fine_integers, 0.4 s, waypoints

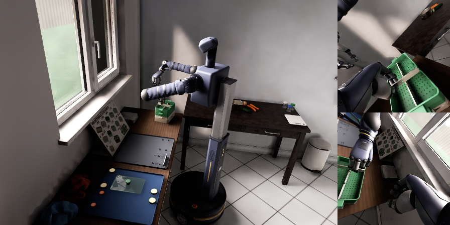R 681 -165 289, 0 0 -100, 22 98 0, 14, tips 15 32 125, 21 61 125, 4 61 126, -12 62 122, -28 63 109. L 522 -53 174, 10 -15 -98, -23 96 -17, 0, tips 16 -42 122, 23 -56 124, 6 -56 124, -10 -43 57, -21 -40 53. Base. Camera -734 1555 1119, 53 -72 -45, -79 -61 5
68088,-16524,28874,-3486,-31209,-15,1364,1517,3242,12452,2102,6092,12483,404,6119,12552,-1246,6152,12183,-2757,6321,10947,52172,-5299,17416,-3685,30326,-2525,0,1576,-4178,12211,2256,-5636,12417,597,-5581,12411,-1040,-4251,5668,-2106,-3996,5269,0,0,0

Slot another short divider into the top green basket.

68078,-16550,28871,-3487,-31209,-16,1331,1509,3283,12404,2100,6098,12481,403,6139,12552,-1248,6146,12186,-2751,6318,10949,52106,-5281,16510,-3707,30445,-2524,0,1661,-5205,11778,2171,-5052,12203,568,-5043,12174,-1067,-4282,5616,-2034,-3982,5307,1,18,-1
